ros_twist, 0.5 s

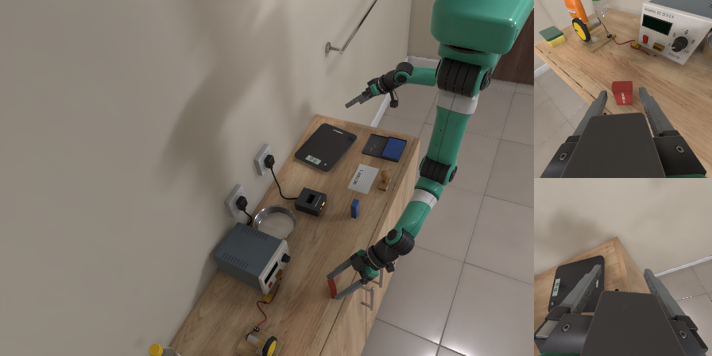R 444 -94 893, 71 17 -69, -19 -89 -42, 80. L 142 620 850, 53 62 -58, 76 -65 0, 59. Base. Camera -195 1094 2075, 47 -45 -76, -81 -56 -17

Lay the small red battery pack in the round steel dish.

right_twist: {linear: {x: 0.000, y: 0.000, z: 0.000}, angular: {x: 0.00, y: 0.00, z: 0.00}}
right_gripper: {position: 0.080}
left_twist: {linear: {x: 0.001, y: 0.001, z: 0.000}, angular: {x: 0.00, y: 0.00, z: 0.00}}
left_gripper: {position: 0.019}
cmd_vel: {linear: {x: 0.000, y: 0.000}, angular: {z: 0.000}}
